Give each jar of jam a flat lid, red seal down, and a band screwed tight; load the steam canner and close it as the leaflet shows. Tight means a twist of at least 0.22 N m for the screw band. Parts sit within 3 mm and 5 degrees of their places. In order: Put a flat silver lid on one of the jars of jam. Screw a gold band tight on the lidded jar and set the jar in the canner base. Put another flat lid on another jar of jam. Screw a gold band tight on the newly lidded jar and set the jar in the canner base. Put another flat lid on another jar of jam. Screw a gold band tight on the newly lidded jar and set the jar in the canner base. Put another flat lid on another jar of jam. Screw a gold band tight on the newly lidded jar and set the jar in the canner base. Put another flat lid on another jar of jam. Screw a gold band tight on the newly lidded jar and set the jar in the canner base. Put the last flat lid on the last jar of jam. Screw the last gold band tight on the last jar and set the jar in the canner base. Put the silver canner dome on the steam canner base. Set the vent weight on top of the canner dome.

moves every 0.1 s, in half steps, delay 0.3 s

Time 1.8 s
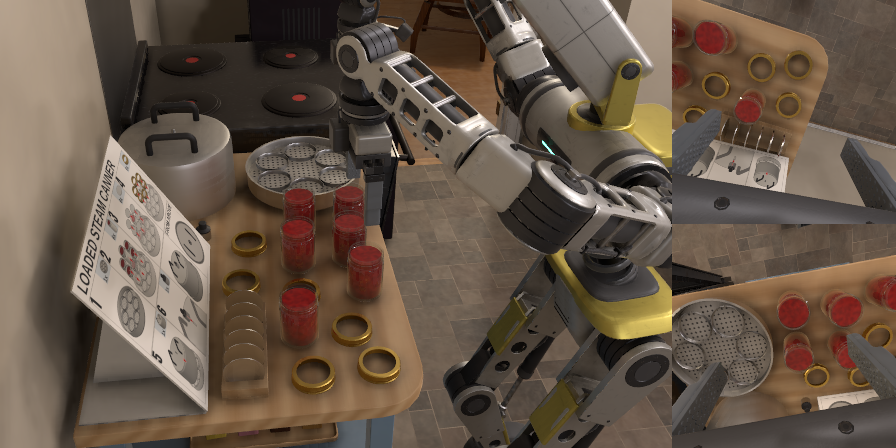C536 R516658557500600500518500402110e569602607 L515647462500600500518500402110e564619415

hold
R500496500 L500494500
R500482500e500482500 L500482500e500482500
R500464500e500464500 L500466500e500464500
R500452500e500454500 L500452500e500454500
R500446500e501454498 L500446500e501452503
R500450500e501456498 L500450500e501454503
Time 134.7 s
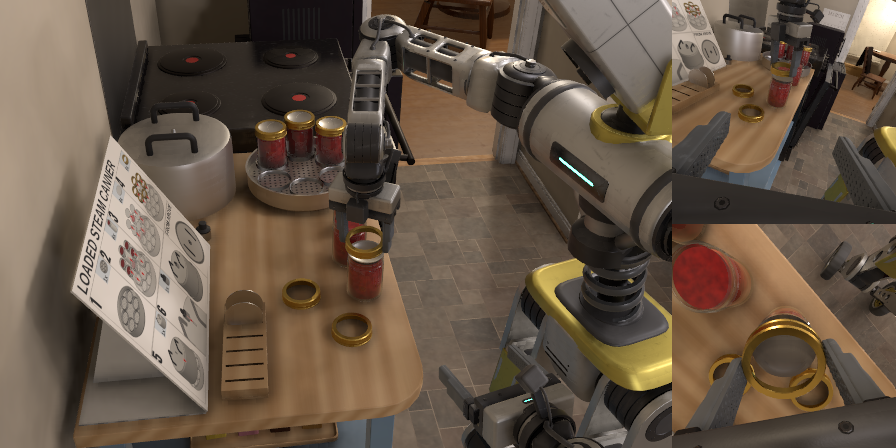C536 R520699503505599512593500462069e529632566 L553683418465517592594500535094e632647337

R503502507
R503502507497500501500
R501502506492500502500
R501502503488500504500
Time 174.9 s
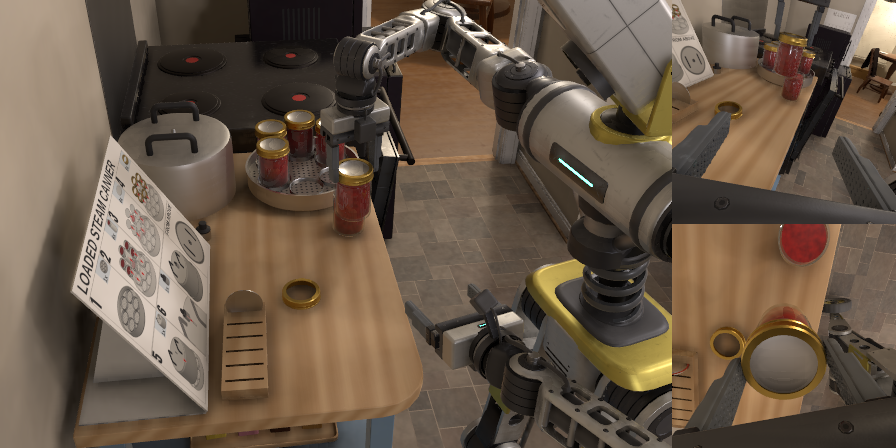C536 R516673522500600500576499565070e552630581 L544683450463517591593501537094e606660342

R505490484500386500500
R502494492500386500500
R502496497498384499500
R502498501498384499500
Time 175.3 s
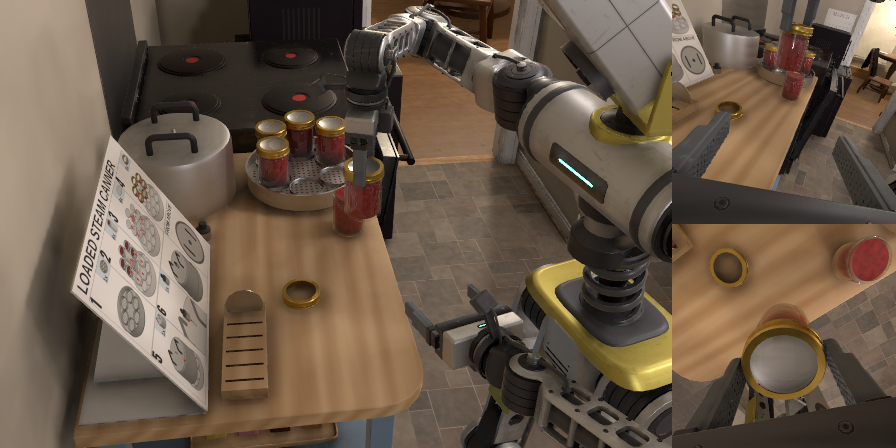C536 R519669515501600500502500600070e546631579 L544683450463517591593501537094e606660342

R500498500498386499500 L498500503
R500498500499386502500 L492500521
R500498500500386500500 L483500543
R500498500500386500500 L467498576
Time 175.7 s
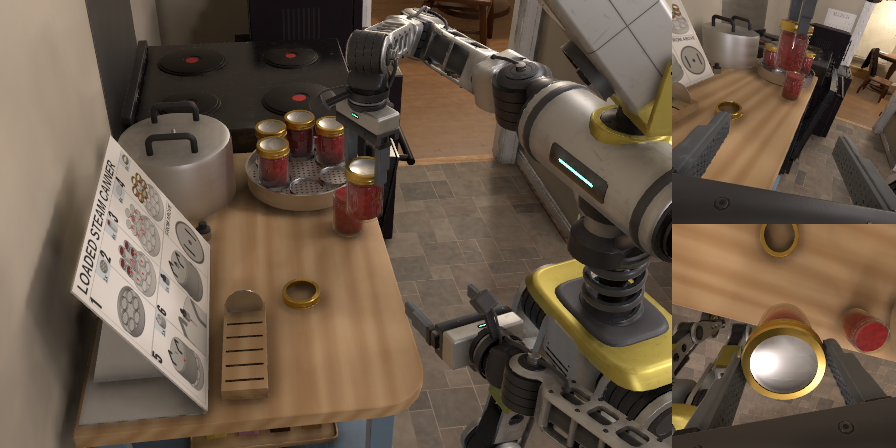C536 R519669514501600500426501567070e546632578 L544683450463517591593501537094e605660342

R498498499498384499500 L454498606
R499498502498384499500e503492502 L449500621500502500500e354484584
R499498502498386499500 L452500625e373490600
R500496500499386502500 L452498625e390490611
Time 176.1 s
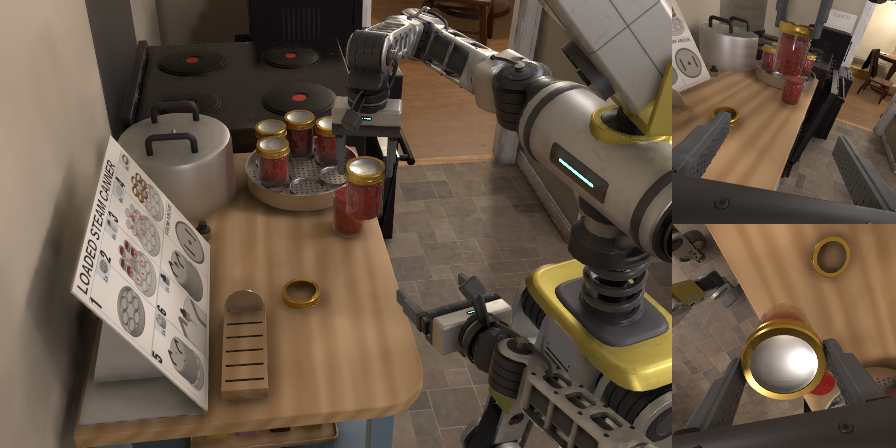C536 R519669514500600500401500490070e546632578 L539683462463517592593501537094e584657349

R501498498500384500500 L451498622498500499500e408490615
R500498500500384500500 L456498609e434494605
R500498500498384499500 L464498593e454496591
R503496499498384499500 L468498579501500498500e465494580
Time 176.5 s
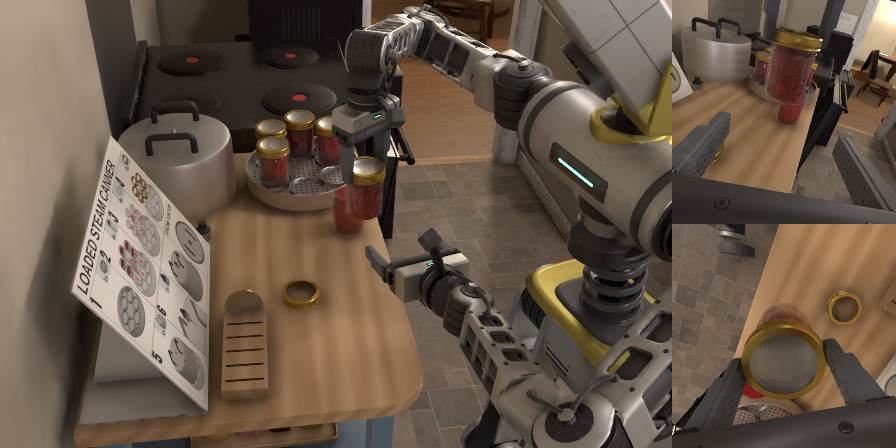C536 R519669514500600500442500419070e546631578 L529682489465517592593500536094e561656373

R503496499500388500500 L471498571e474498573
R500498500500400500500 L477500556500500500500
R498498499500414500500 L484502542
R500498500500438500500 L489502526
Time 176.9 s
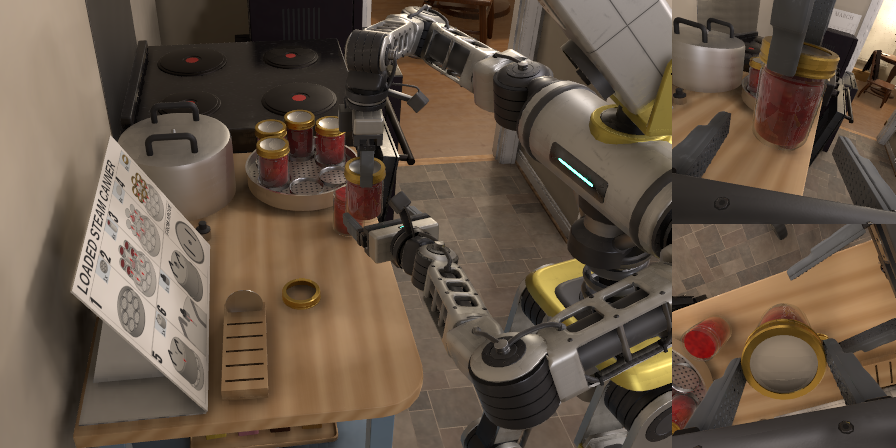C536 R519669514501600500523500403070e546631578 L521682508465517592594500535094e553655391

R500498500500462500500 L492500516
R502498501500482500500
hold
hold
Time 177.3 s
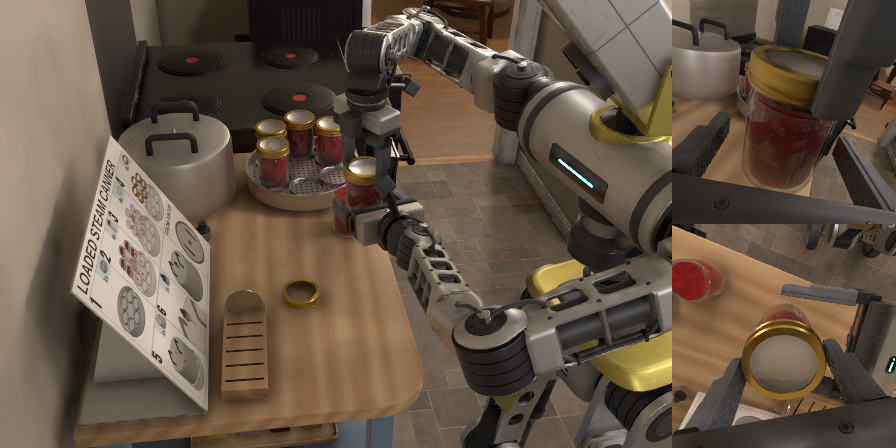C536 R519669514501600500571500430070e546632578 L518683517465517592594500535094e551656398

hold
L500500500
L500500500500500500469
hold
hold
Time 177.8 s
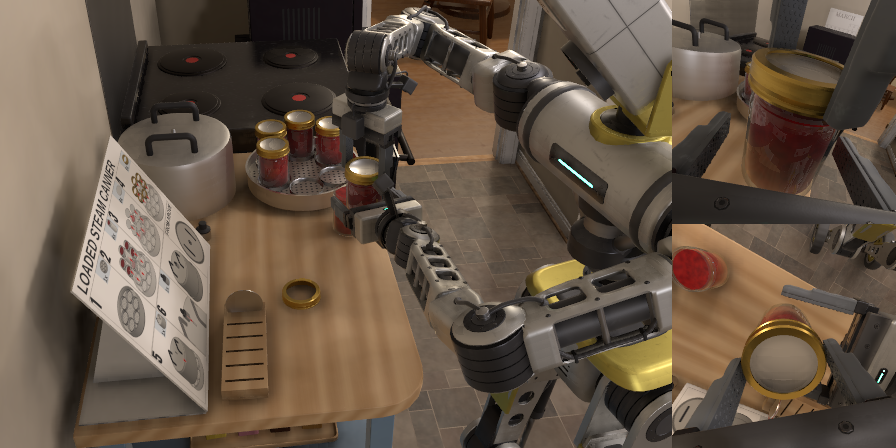C536 R519669514501600500574500433070e546632578 L518682517465517592594500535094e551656398

L500500500500500500496
hold
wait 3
R501496498500502500500
R501496498500520500500
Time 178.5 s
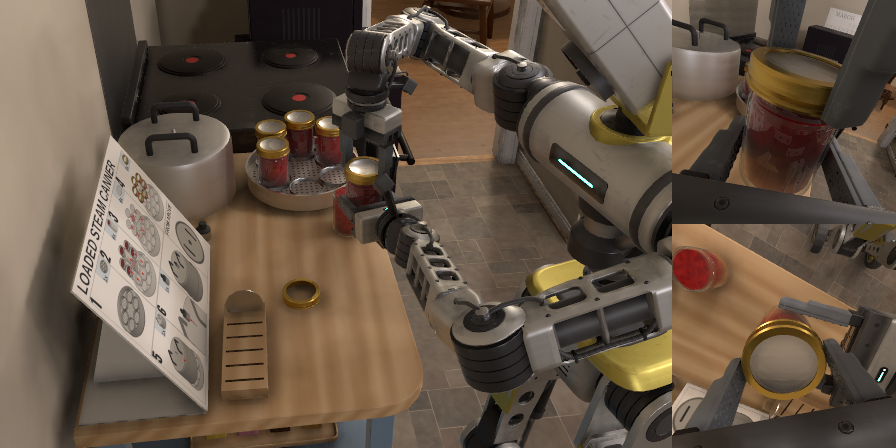C536 R519669514501600500574500433070e546632578 L518683517465517592594500535065e551656398

R501498498500544500500
R500498500500572500500
R500498500500592500500
R500498500500602500500
R500498500500604500500
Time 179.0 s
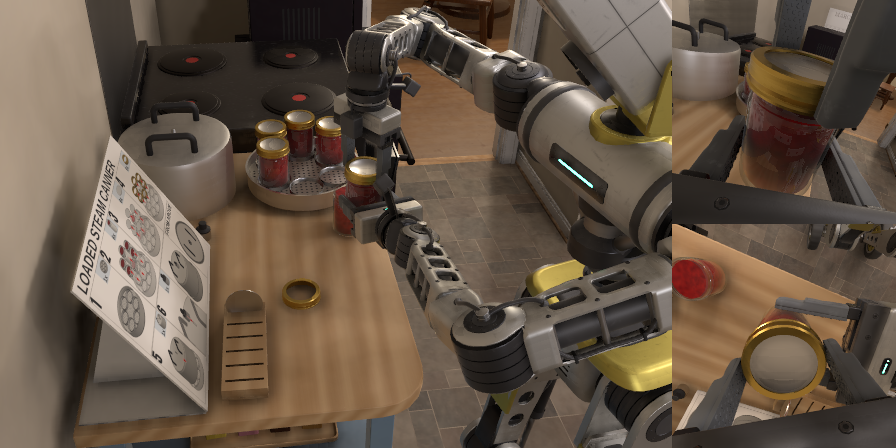C536 R519669514501600501558500418070e546632578 L518683517465517592594500535065e551656398

R501498498500604500500
R501498498500604500500
R501498498500604500500
R501498498500604500500
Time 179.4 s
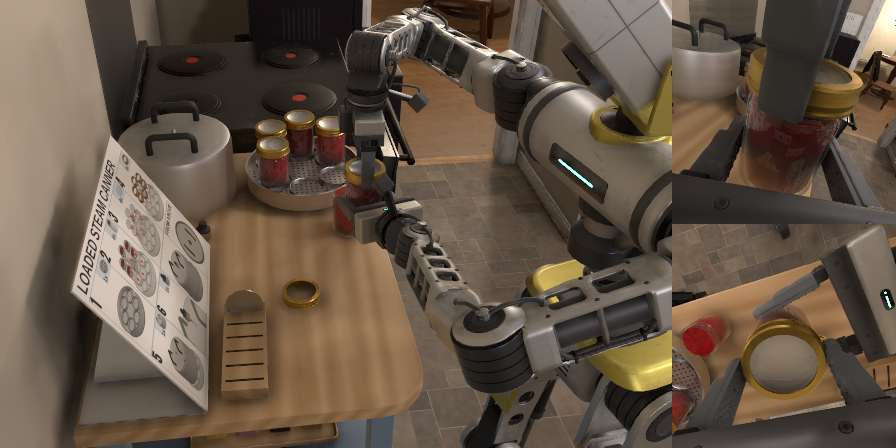C536 R519669514501600500487500401070e546632578 L518683517465517592594500535065e551656398

R500498500500604500500
R500498500500602500500
R500498500500604500500
R500498500501604498500
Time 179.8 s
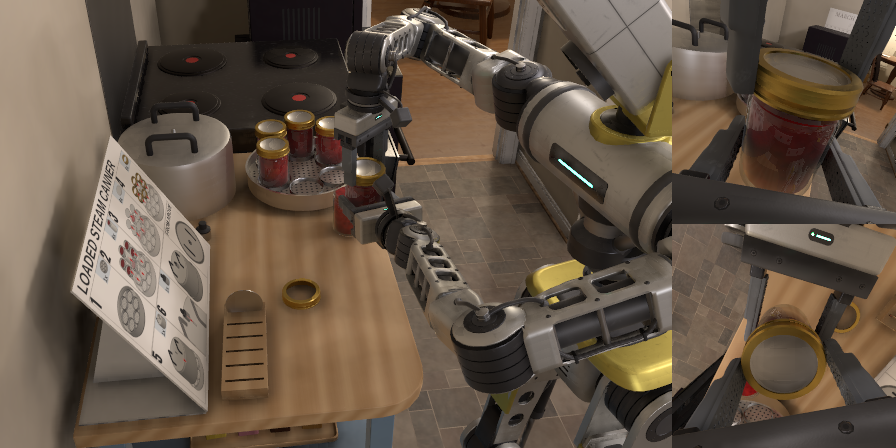C536 R519669514501600500422501437070e546632578 L518683517465517592594499535065e551656398

R500498500501604498500
R501498498501604498500
R500498500503606499500e500496500
R500498500502606501500
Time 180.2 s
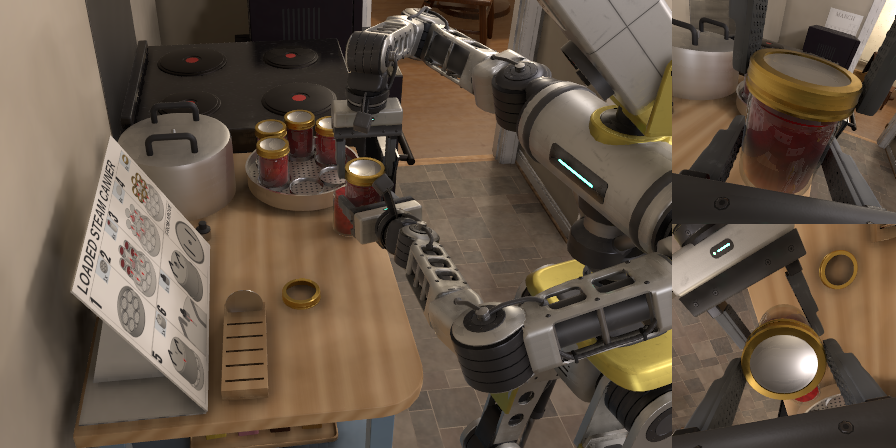C536 R519670514501600500400501508070e546632579 L518683517465518592594499535065e551656398

R500498500500596500500 L498498499
R500500500500580500500
R499498502500558500500
R502500501502538501500
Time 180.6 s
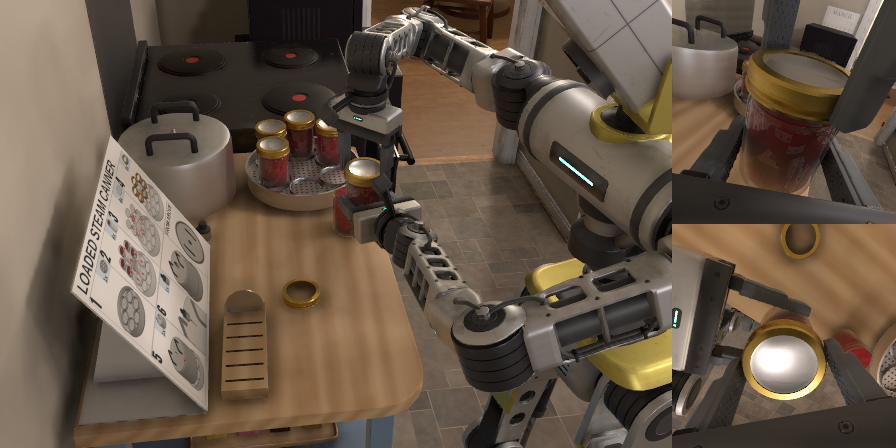C536 R519670514501600500431500573071e546631578 L518683517467518593594499534065e551656398

R500500500500522500500
R500500500
R500500500500504500500
hold
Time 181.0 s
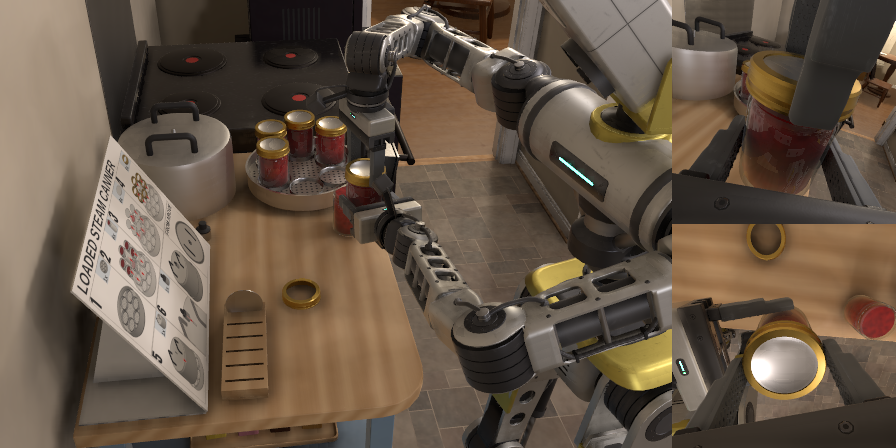C536 R519670514501600500462500592069e546631579 L518683517467518593594500534065e552656398

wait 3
L497496498
hold
R502500501
hold
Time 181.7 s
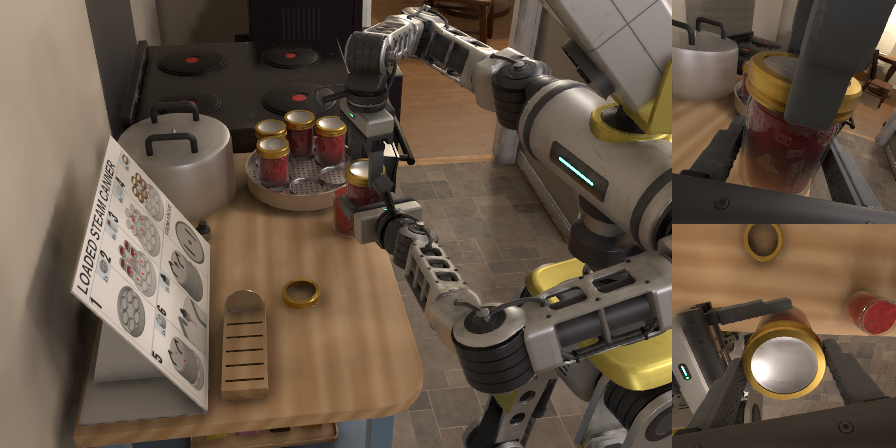C536 R519670514501600500463501593069e546631579 L518683517467518593594500534065e552656398

hold
R502498501 L498496499500496500529
hold
hold
hold
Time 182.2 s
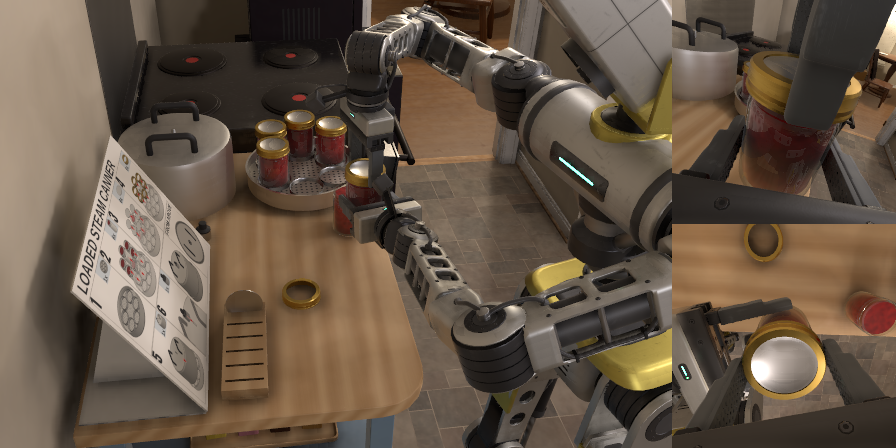C536 R519669514501600500463501593069e546631579 L518682517467518593594500534068e551655398

L505502491
L510502476
L519502450
L530500424
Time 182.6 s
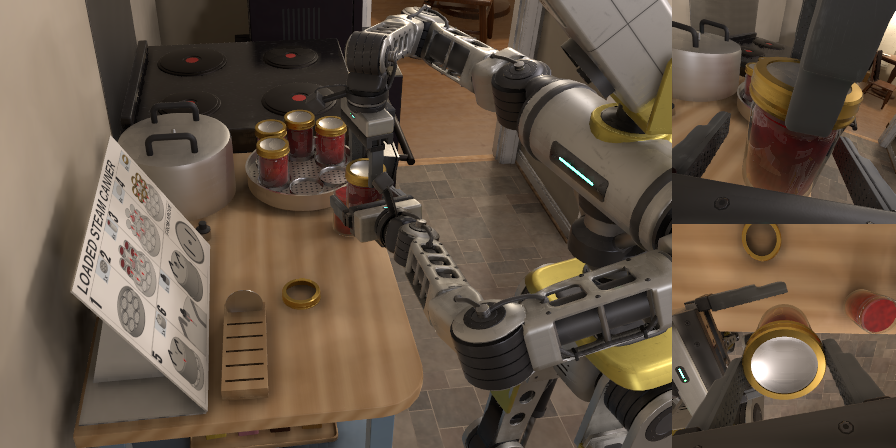C536 R519670514501600500464500593069e546631579 L518682517465518592594500535094e551655397

R498496511 L539500402
R496496530502498501500 L544500391
R493496561502490501500 L546500390
R488494596500478500500 L546500394
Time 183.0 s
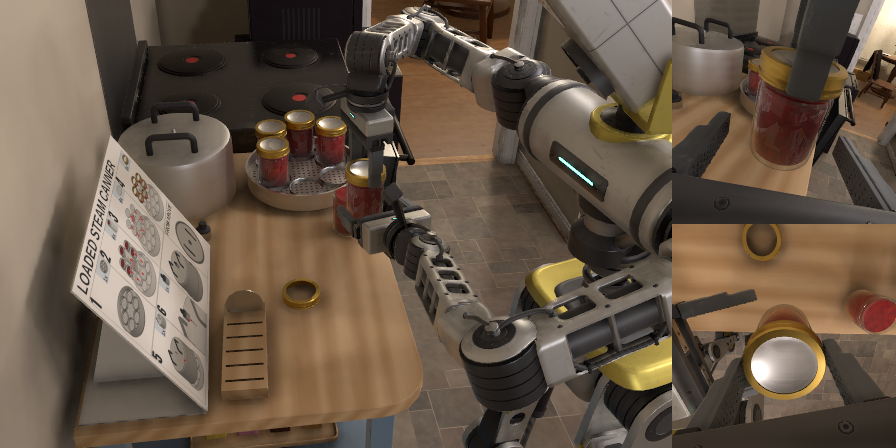C536 R519670514501600500464501593069e547631579 L523682505465518592593500536094e555654382

R485492620500466500500 L540500405
R484492629502456501500 L531500423
R481492631503452499500e582480512 L523500444
R479492635501450498500e558492505 L517502461
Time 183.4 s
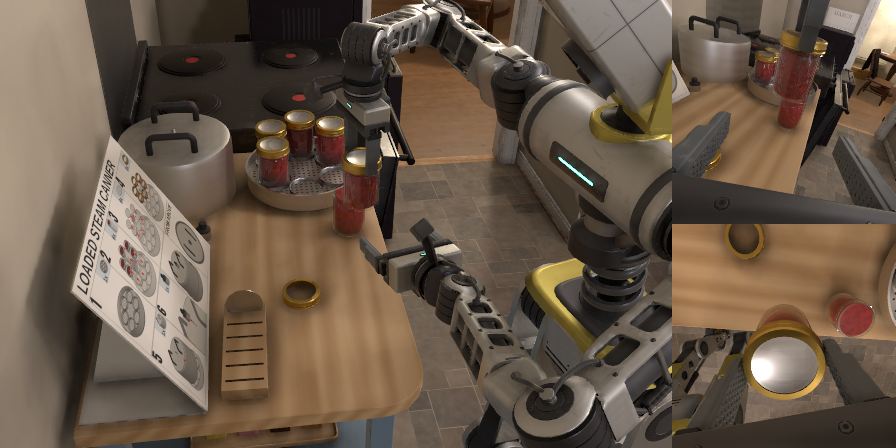C536 R517669530501600500454500589069e565625585 L532682481465518592593500536094e570655361

R479494635501450498500e543496503 L510502473
R481494634503450499500e532494501 L507502481
R483496623503456499500e516498500 L505500489
R486500607502466501500
